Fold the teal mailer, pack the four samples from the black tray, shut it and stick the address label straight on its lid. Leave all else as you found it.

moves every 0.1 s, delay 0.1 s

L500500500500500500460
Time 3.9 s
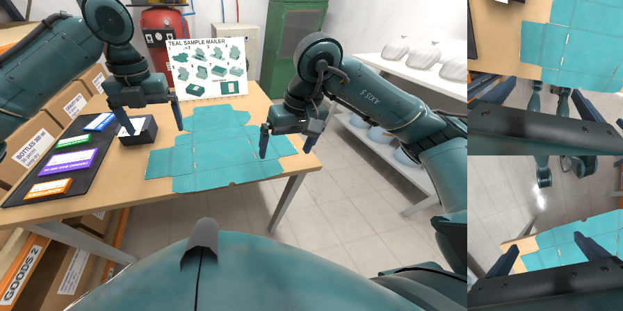C546 R534572320500600500401500485110e600550305 L451561330500600500599500516110e398538287

R498503501500504500500 L504503499502504501460
R495506504500511500500e500494501 L509508496506510501460e496495497
R492510506500519500500e500486502 L516513494509517503460e493488496
R489512508500525500500e501480502 L520515494512522505460e495480495
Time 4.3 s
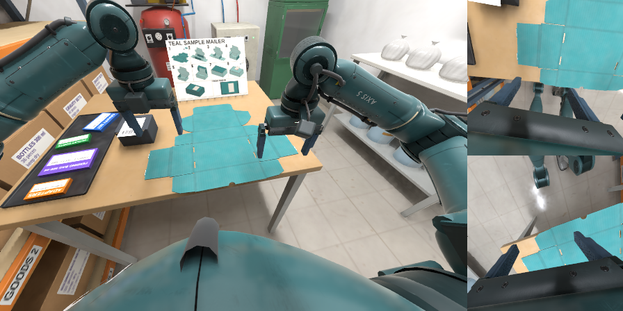C546 R532574321500600500400500495110e599549305 L454563329499600505600501506088e397538287

R488514509500529500500e498478504 L524519493513524507460e499485499
R487515510500530500500e495484505 L526521492513525508461e504495503
R487515511501529500500 L526521492513525509500
R487516511501529500500 L527519493513525510500
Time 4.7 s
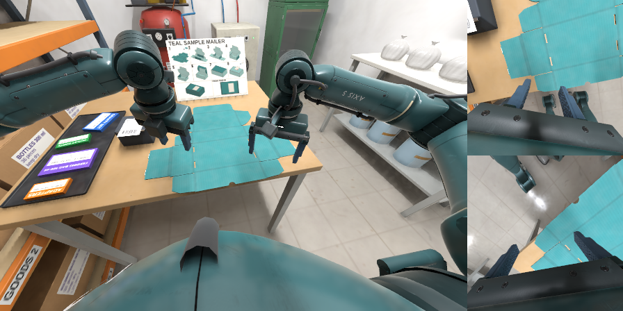C546 R527580325501600499407501536110e599541307 L464571325494597525595513473052e397532287

R488515511500529501500 L526518493512524511500
R488515511500529501500 L525518493512523513500
R488515510500529500500 L526518493512523514500
R488515510501529500500 L527518493511522515500
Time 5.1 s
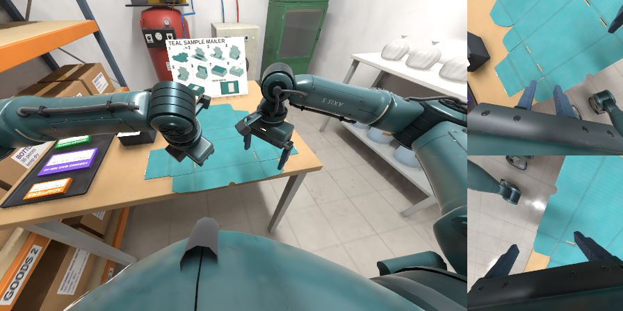C546 R521587330500600499434501575110e592544310 L476580322489587548573540444035e407534293

R489515509500529500500 L527517492511521516500
R489514510500529500500 L526517490511521518500
R490512509500526500500 L525517489511520519500e542494514
R491510507501519500500 L524517489510519519500e548491511
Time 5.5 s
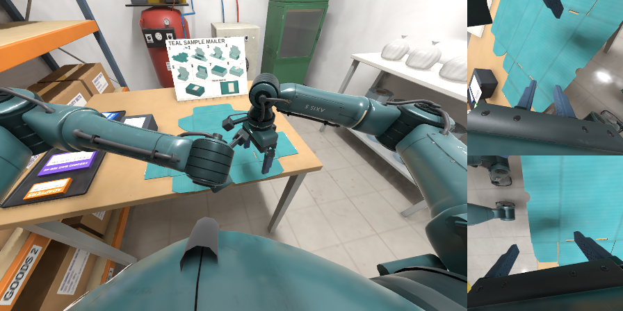C546 R517593333500600499465501594110e589547312 L485586318486577563545561435035e418533298

R494506504501511500500 L521515491509516517500e548485507
L516511494507512514500e539486504
R500500500 L509506496504506508500e523493502
L503502498501502503500
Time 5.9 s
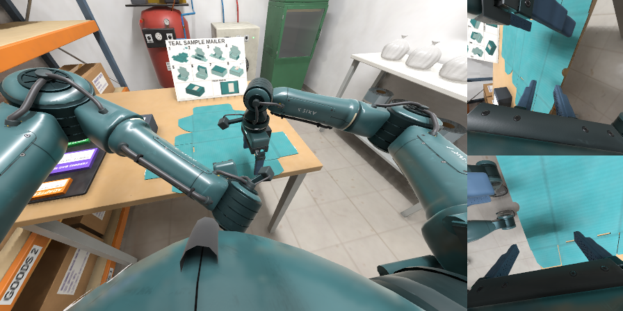C546 R515595335500600500479500598110e586548313 L493592315483564575515577437035e438528301

hold
hold
R500503500 L500501500
R499518500 L500504500
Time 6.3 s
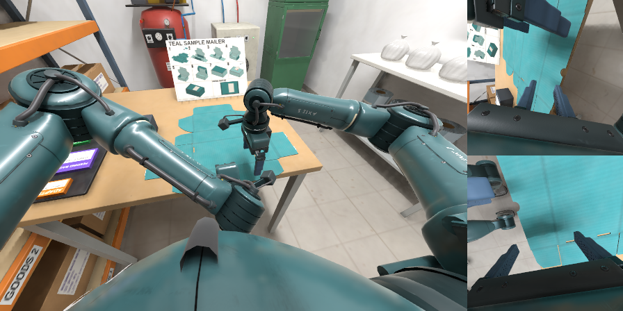C546 R515596335500600500479500598110e586548313 L493593315483564575515577437035e439529301

R498533500 L500508500
R499531500 L501511500
R501521500 L501513499
R501514500 L500514499
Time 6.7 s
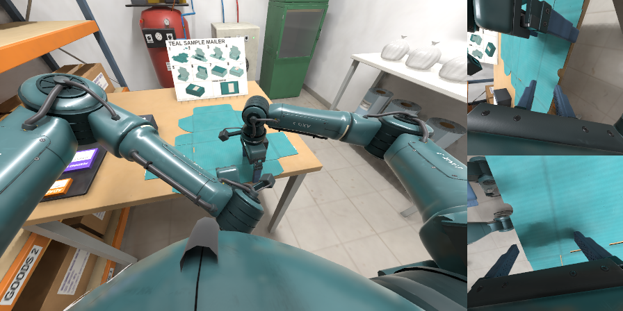C546 R515606335501600500479500598110e586553312 L494596315483564575515576437035e439530302

R501512500 L500514499
R501511499499500500500 L500512499
R501511499 L500509499
hold
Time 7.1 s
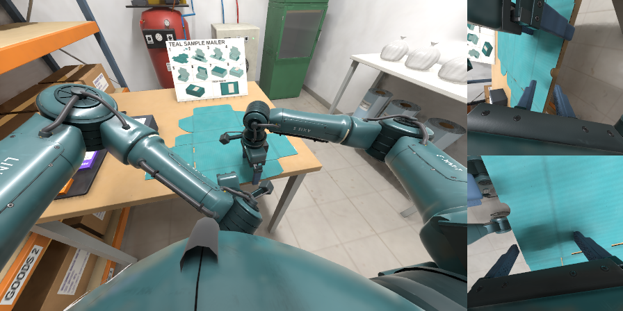C546 R515608335499600503479497598109e587554312 L494602314483564575515577437035e441535302

hold
hold
R501510499496500499486
hold
hold
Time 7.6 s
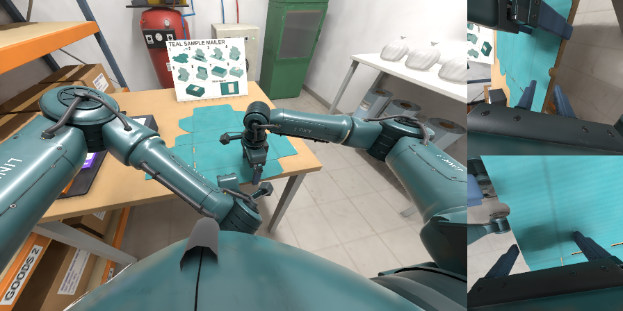C546 R515608336499600504479496598107e587554312 L494602314483564575515577437035e441535302

hold
hold
hold
R501510498495500499506
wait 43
R501509498494500498500
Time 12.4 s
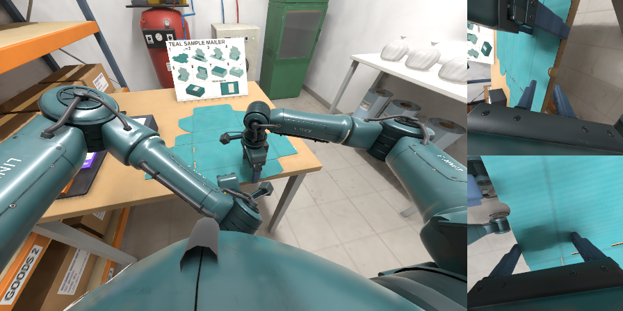C546 R515608335499600504479496598099e587554312 L494602314483564575515577437035e441535302

R501508498491500498500
R501506498488500497500
R500505498486500497500
R500505498486500497500 L499501504
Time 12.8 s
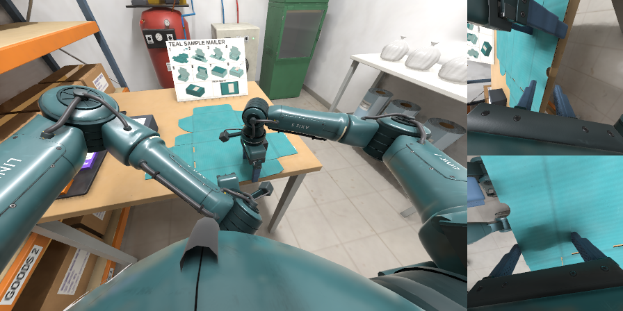C546 R515607336501600494479506598099e584554313 L494602314483564575515577437035e441535302

R501505498486500497500 L497500508
R501505498488500497500 L496500515
R501507498 L496500522
L497498523
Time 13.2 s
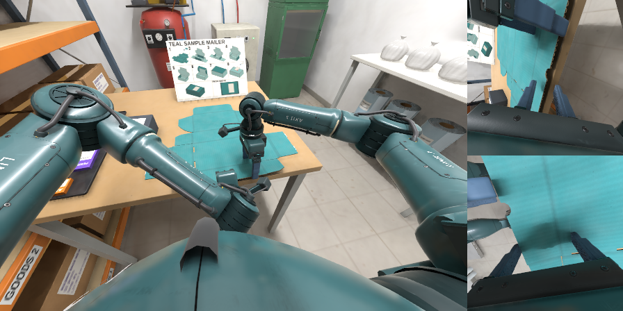C546 R515605336503599485479515597098e582553314 L493602318483564575515577437035e439534302

L497495518
L498493512e495489499
L498493511e496490499
L499494509501500500464
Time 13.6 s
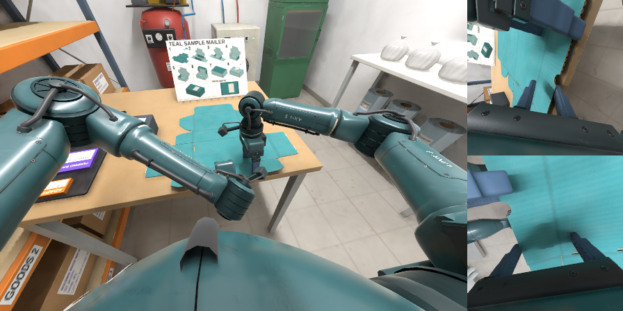C546 R515605336503599484480516597096e581553314 L491600324483565574514576436037e436531302

hold
hold
hold
hold
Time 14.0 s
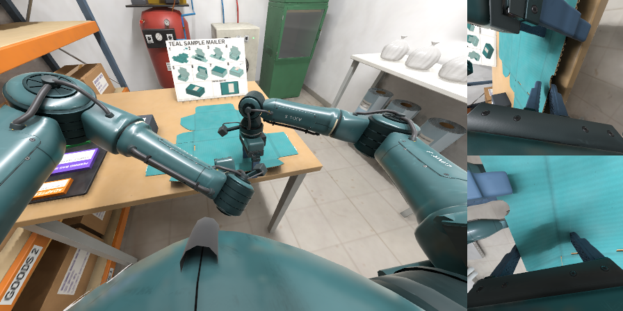C546 R515605336503599485480515597095e581553314 L491599325484565574514576437008e435530302

hold
hold
hold
hold
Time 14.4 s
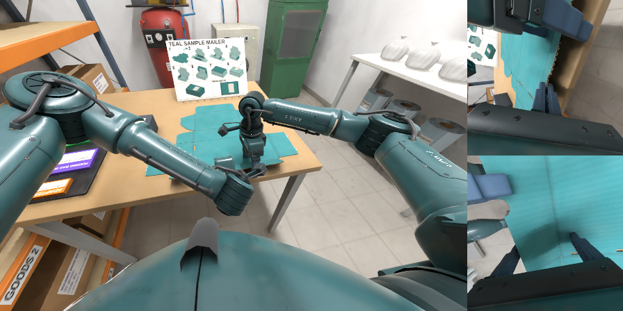C546 R515605336503599485480515597095e581553314 L491599326483564575513577438003e435530302

hold
R507497498 L498496505489499497500
R513484501495500500500 L496491508478499495500
R520469506501502506500 L494489508474500494500
R523457508507504514500 L495491503474501494500
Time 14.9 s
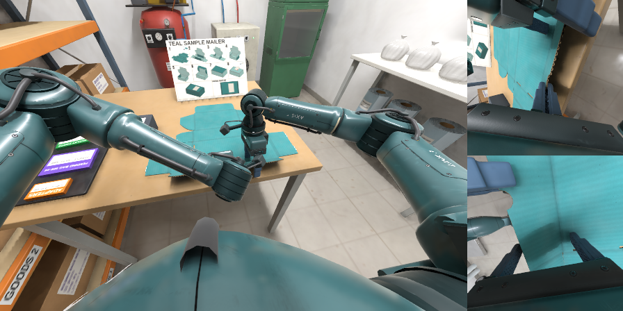C546 R518601336502598482479518596095e586550312 L490596328486577562516564425003e427527299

R524454511508511518500 L494492501474502494500
R522457513505517519460 L491491497474503494500
R518465514500522518460 L482487480475507496500
R515473514496524517460 L473483461476512498500
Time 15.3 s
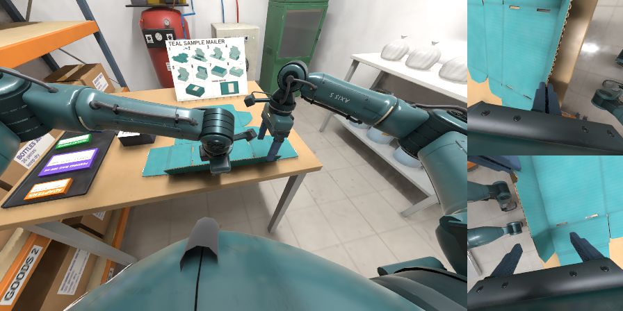C546 R528583341475597494495505600090e603546303 L487591327494595531515532406003e415526296

R512479513492525516460 L468480451477515498500
R511482512490525515500 L467477451479515498500
R510484511488525515500 L477469465486510497500e471490480
R509484511487524515500e512499488 L487460480493505495500e479485482
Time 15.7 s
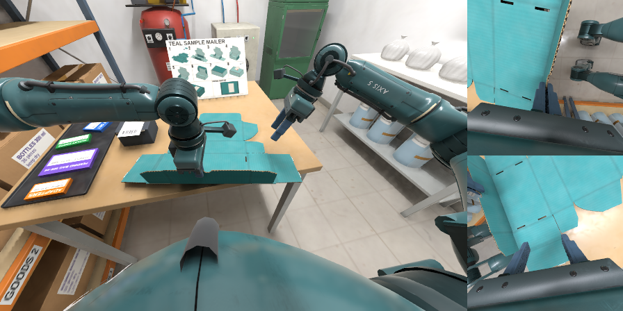C546 R532575346455589496524516596058e609547298 L475584311500600505497505400003e403525290

R510484512485523515500 L494456490497502494500e485484485
R511484512484522515500 L495456493499502493500e487486486
R510486510483521515500 L494458493499502493500e488488486
R509488510482520515500 L494458492499502493500
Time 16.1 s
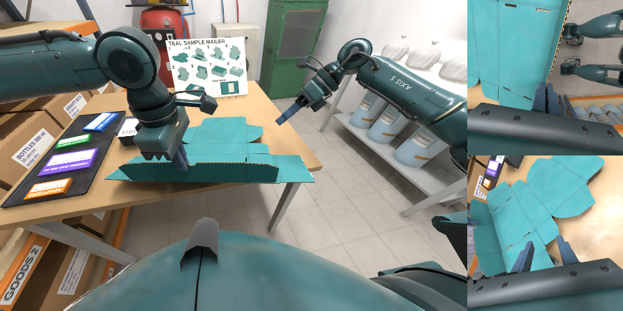C546 R536568351435576497548543577045e614546294 L471566305509600500492500400003e395519283

R507492509481519515500 L495466494499502495500
R506496509480518515500 L497476496499501497500
R504501509479517515500 L499488498499500498500
R502505508479515515500
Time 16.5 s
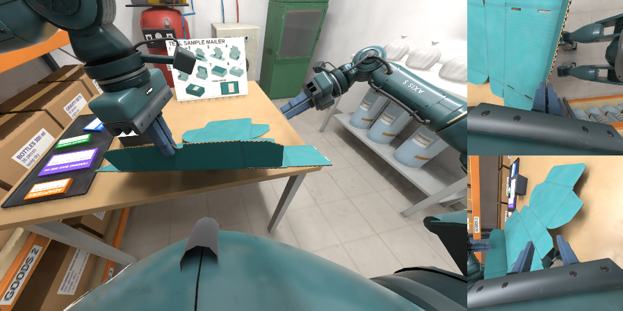C546 R540564355418557499552575541045e617549289 L469551302517599499490500401003e392515278

R499510506478513515500 L500500500
R497514506477513515500
R496518506476512516500 L500500500499500500500
R495520505476510516500
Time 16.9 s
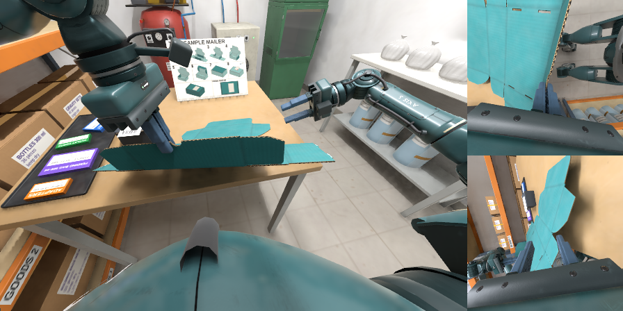C546 R539568358408538501538592504045e617554288 L469550302517599499490500401003e391515278

R494523505475508516500
R493524504476507515500
R492524501483505511500
R493521498491502506500
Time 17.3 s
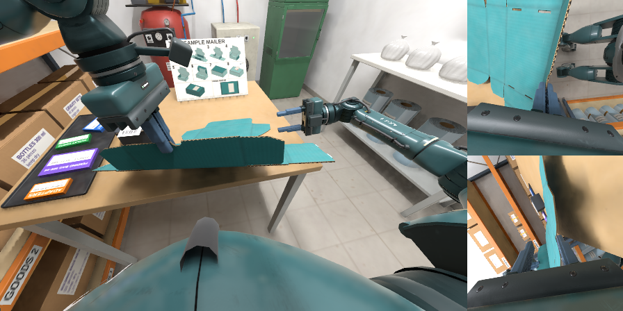C546 R537578360402517502515593468045e614562288 L469550302517599498490500401003e392515278

R495513497
R498505499499500500500
hold
hold
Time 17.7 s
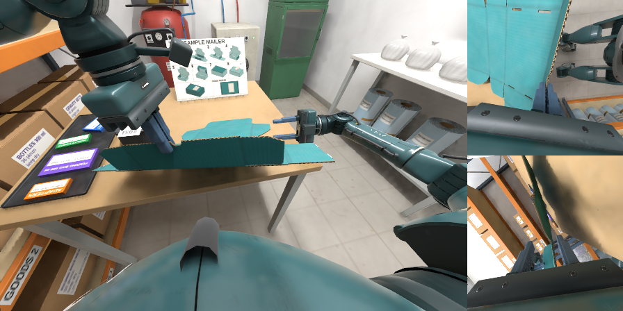C546 R535582359401514502512592463045e613564288 L469550302517599498490500401003e392515278

R488505496499500500500
R474511492498500500500
R460514492498500499500
R455512495
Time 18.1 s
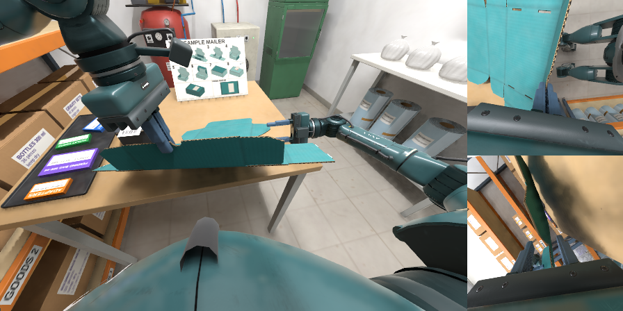C546 R528585357401514502512591461045e612565288 L469550302517599498490500401003e392515278

R460509497499500500500
R472506499499501500460
R486503500500501500460
R496500501500500500461
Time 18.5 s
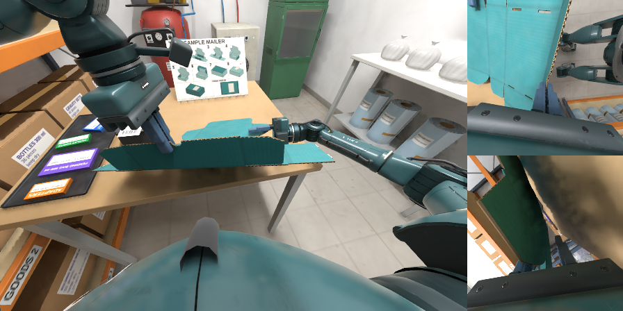C546 R513589356401515503513591460030e607570292 L469550302517599498490500401003e392515278

R500500501
hold
L500500500499500499500
hold
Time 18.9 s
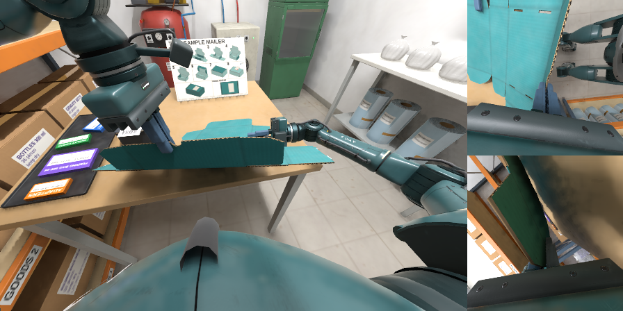C546 R513588357401515502513591461004e606570292 L469550302516599498490500401003e392515278

hold
R501498502500500500500 L501500501
R499483512506498500500 L504501504499499498500
R497468523513496499500 L506503508499498498500
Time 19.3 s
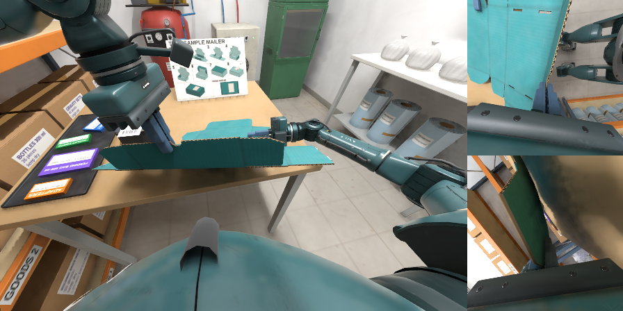C546 R513586358401515502513593466002e605569293 L470550303517599498490500401003e392515279

R494467525519494500500 L507506509499497499500
R491473521525493501500 L507509508500497502500
R490478518530492502500 L508514510500496503500
R490480516533492503500 L508518512500496504500
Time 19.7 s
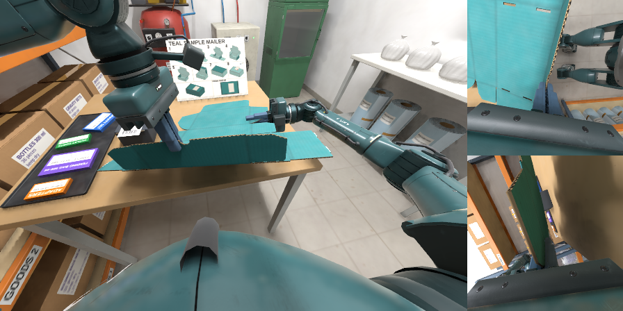C546 R510575368401515497515599499002e597566302 L473554306515599498494499400003e395516282

R490481512534492503500 L508520513501495504500
R491482507533492504500 L510519512501495503500e515499510
R493483502533492504500e488495509 L511517512501494503500e515498509
R493486498534492504500 L511515512502494503500e515501510
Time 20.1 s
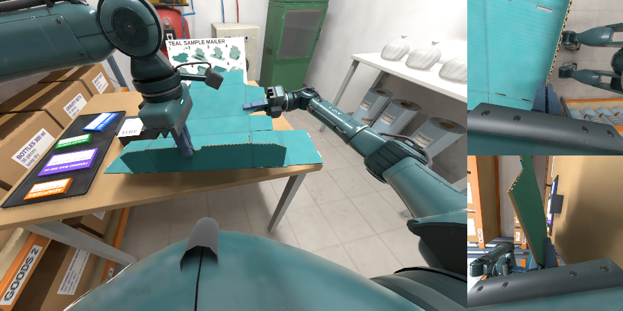C546 R508568372401513493509591540002e591565306 L476561310509600497499497400003e400516285

R495488495533492504500 L510514513502494502500e514502509
R496489491533493505500 L510514513502494502500e514503509
R498491488532493505500 L510514514502495502500
R500493487532494505500 L509514513502495501500
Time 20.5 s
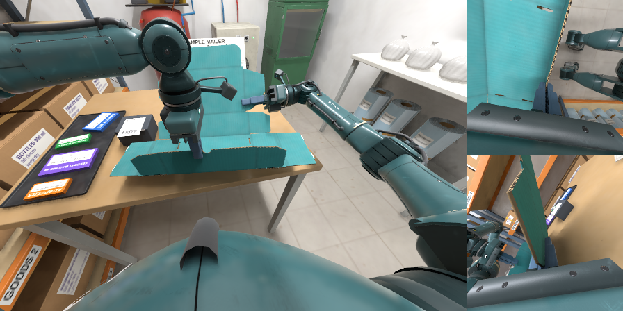C546 R507563370401512489498559581002e589565307 L480568314504600498506498400003e408517290

R500495486530494506500 L508513512502495501500
R501498486528494506500 L507512511501495501500
R503500487525495506500 L507510511501495501500
R503502489522496505500 L506508510501496500500
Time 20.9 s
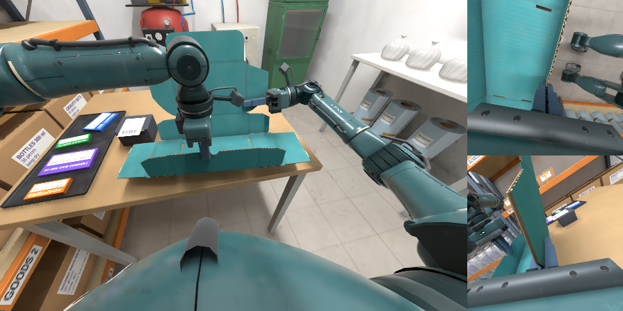C546 R508562365401510486489521597002e591568304 L483574318501600498512498401003e412519293

R503501490518496504500 L505505508501496500500
R503501491514497503500 L504503506
R502500494508498503500 L502501504
hold
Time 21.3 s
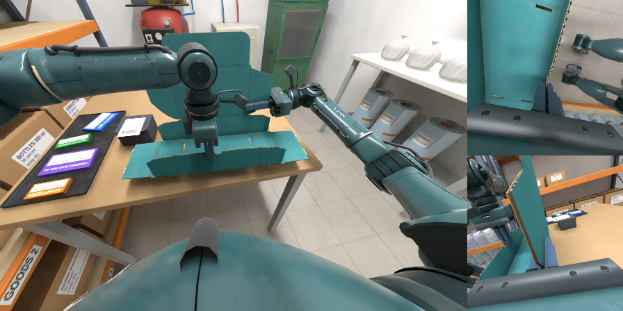C546 R509563363402510485485501599002e592570303 L485575321500600499515499401003e415520295

hold
hold
B501499500
B502494501
B504487503
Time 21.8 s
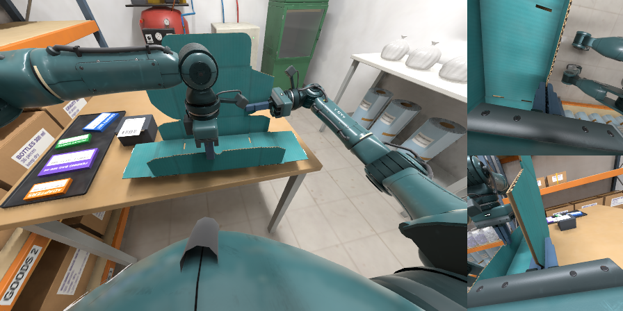C546 R509563363402510485485500599002e592571302 L485575321500600499515499401003e415520295

B507481504
B509475505
B511471506
B512467508
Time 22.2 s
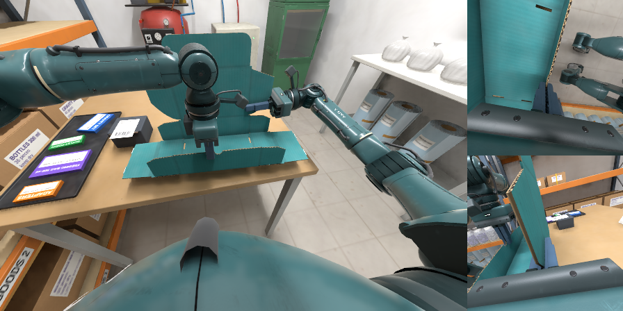C546 R509563362402510485485500599002e591571302 L485576321500600499515499401003e414520294

B513465508
B513464508
B513464507
B512466507
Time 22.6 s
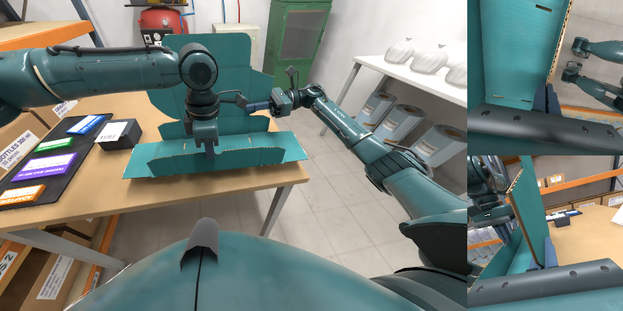C546 R509563362402510485485500599002e592571303 L485576321500600499515499401003e415520294

B511469507
B509474506
B508479505
B506484503
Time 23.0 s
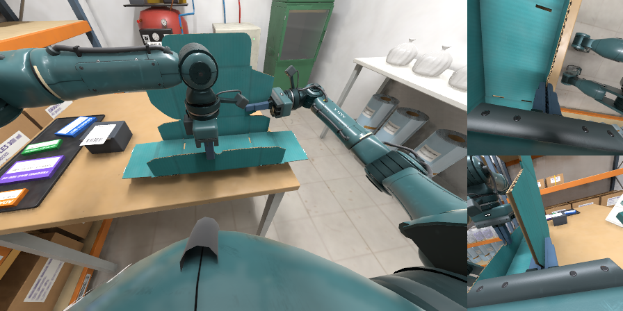C546 R509563362402509485485500599002e592571303 L485576321500600499515499401003e415520295

B503491502
hold
hold
hold
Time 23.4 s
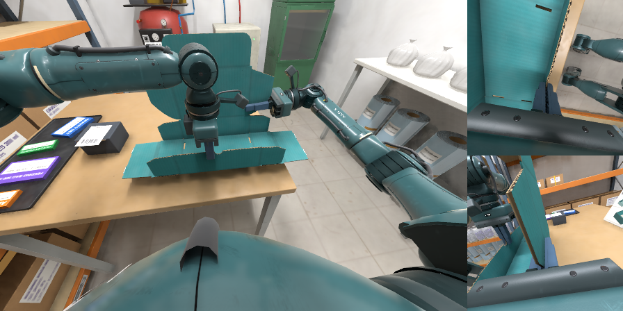C546 R509563363402510485485500599002e592571303 L485575321500600499515499401003e415520295

hold
hold
R500507500500500500500 L501509499499500499500
R500514501 L503520499
R500522501 L503530501500499499500
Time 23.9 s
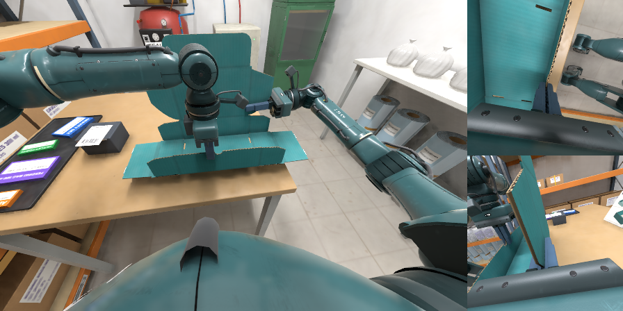C546 R509564363402510485485500599002e592571303 L485577321500600498515498401003e415521295

R501525501 L503533503
R501527501 L503529502
R501526501499500502500 L503520501
R500521501 L501510501501500500500
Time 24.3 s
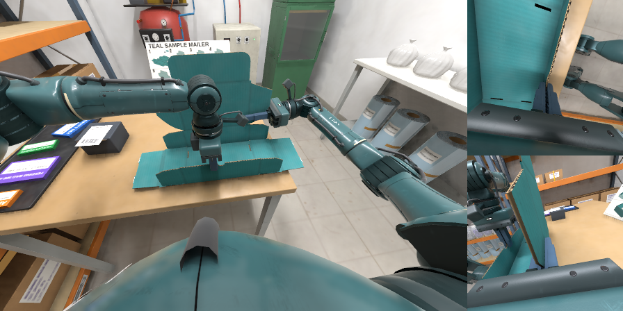C546 R510575363402510485485500599002e590575301 L486590321501600498515498401003e416529297

R499514500 L501503501
R498507500
hold
hold
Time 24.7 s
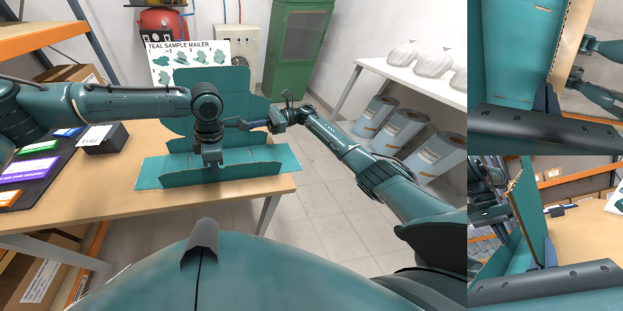C546 R510580364402509485485500599002e588576301 L486592321500600499515499401003e416529297

hold
R499501499 L499503504493500499514
R498502499 L498503508487500498532e506508503
R499503500 L497500511489500498500e507504503
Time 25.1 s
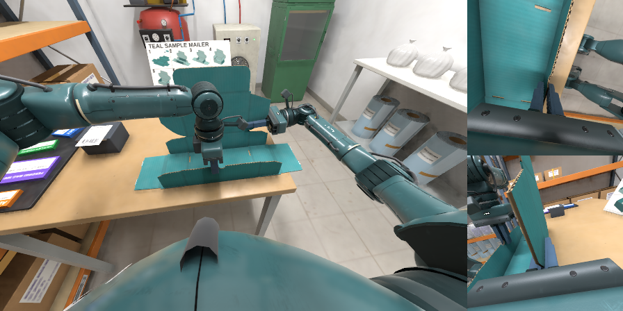C546 R510580364401509486486500599002e589576301 L486592323501599490515490402018e417531297

R499503499 L496497514
L495497520503500500500
L495500526508500501500
L496505527510500502500
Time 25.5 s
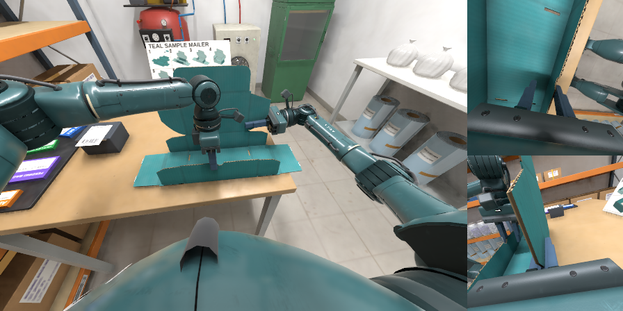C546 R510580364401509486486500599002e589577301 L484592330501600491515490402035e419531298

L497510524510500502500
L498512519
L498513514
L498512511501499500500
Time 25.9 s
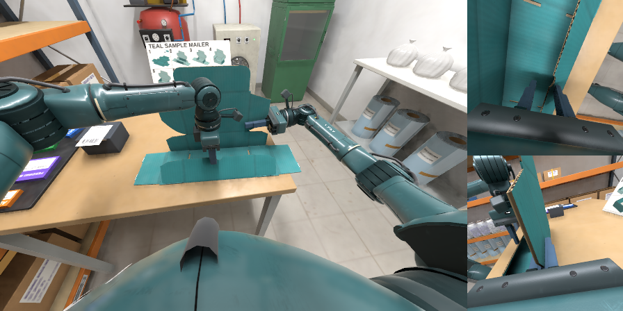C546 R510580364401509486486500599002e589577301 L483595337500600499515499401035e420532299

L498512509
L498514509
L498518507
L498520507
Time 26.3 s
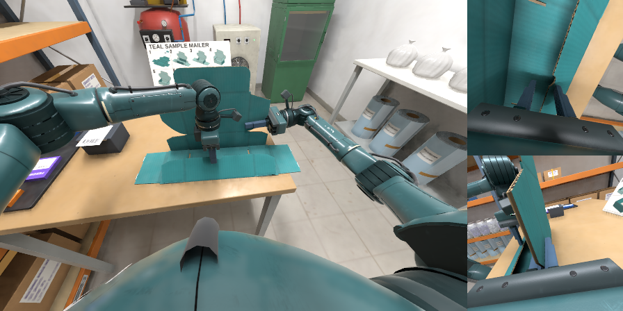C546 R510581364401509486486499599002e589577302 L483597340501600498515498401037e421534300

L498522508
L499524507
L499525507
L499524506
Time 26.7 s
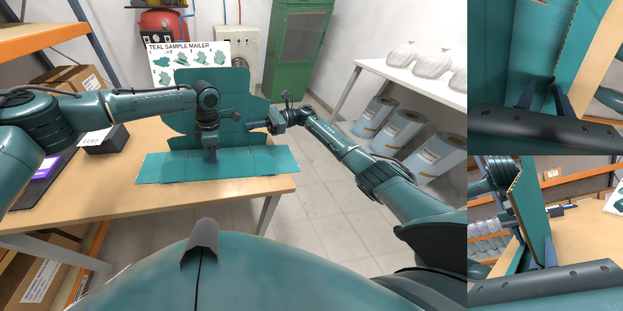C546 R510581365401509486486499599002e589577302 L483598341501600497514497401037e422535300

hold
hold
hold
hold
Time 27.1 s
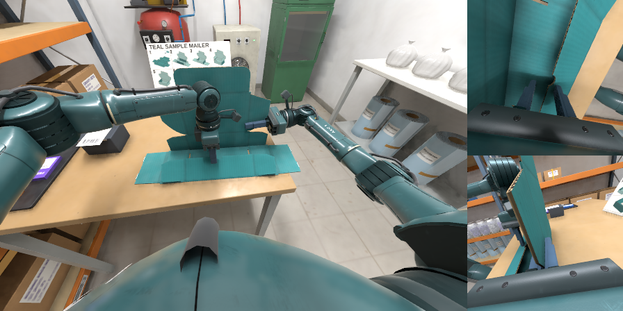C546 R510581364401509486486499599002e589577302 L483598342501600497515497401037e422535300

hold
hold
hold
L499521504503499501500
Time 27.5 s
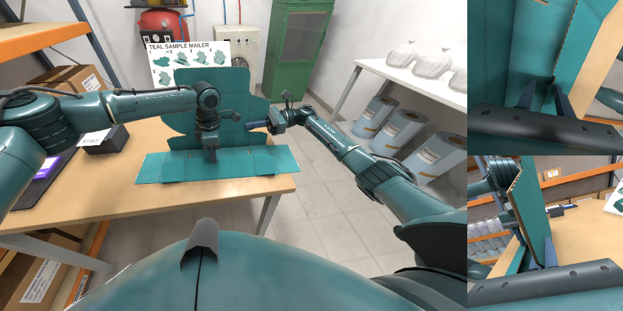C546 R510580364401509486486500599002e589577302 L483598342501600497515497401037e422535300

hold
hold
hold
hold
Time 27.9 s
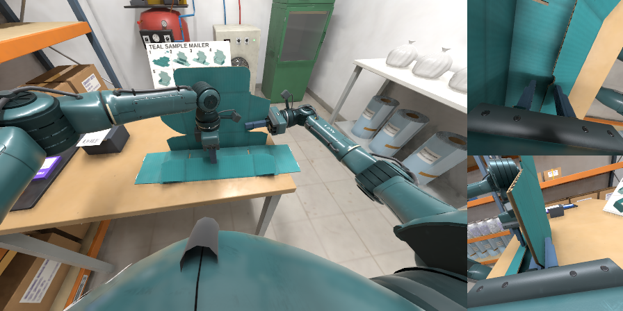C546 R510580364401509486486500599002e589577302 L483599342501600498514497401036e422535300

hold
hold
hold
hold
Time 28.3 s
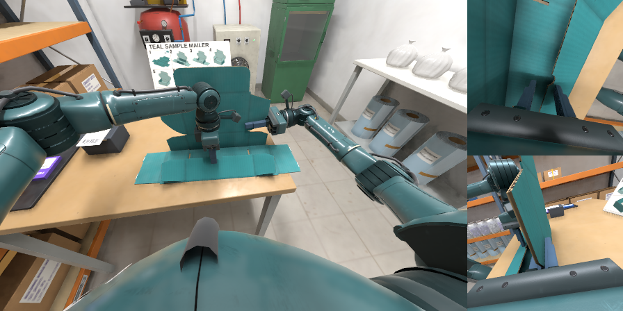C546 R510580364401509486486500599002e589577302 L483599342501600498514498401036e422535300

hold
hold
hold
hold
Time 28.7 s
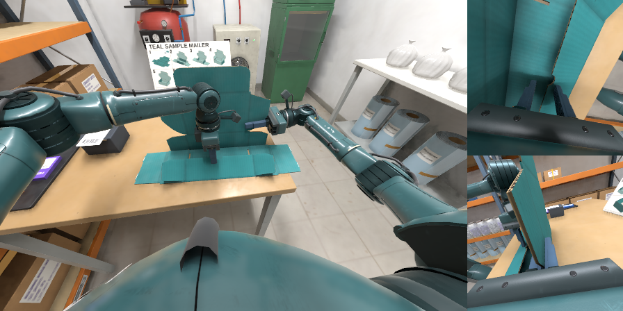C546 R510580364401509486486500599002e589577301 L483599342501600498515498401036e422535300

hold
hold
hold
hold
